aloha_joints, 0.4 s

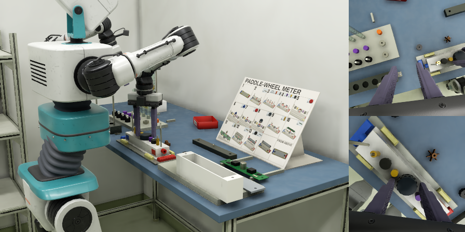R joints 109 1 -113 101 -75 65 57, 353 44 70, 0 0 -100, 59 -81 0, 57. L joints 103 72 -72 134 99 -97 53, 373 263 250, 33 -6 -94, -18 -98 0, 44. Torso joints 384. Base. Camera -457 -1385 550, 54 81 -24, 83 -55 -1
[1.799, 1.249, -1.256, 2.331, 1.724, -1.699, 0.923, 0.34, 1.900, 0.022, -1.978, 1.771, -1.302, 1.134, 0.988, 0.44, 0.384, 0.000, 0.000, 0.000]

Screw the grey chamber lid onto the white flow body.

[1.799, 1.249, -1.256, 2.331, 1.724, -1.699, 0.923, 0.34, 1.837, 0.052, -1.920, 1.778, -1.367, 1.196, 0.230, 0.42, 0.384, 0.000, 0.000, 0.000]
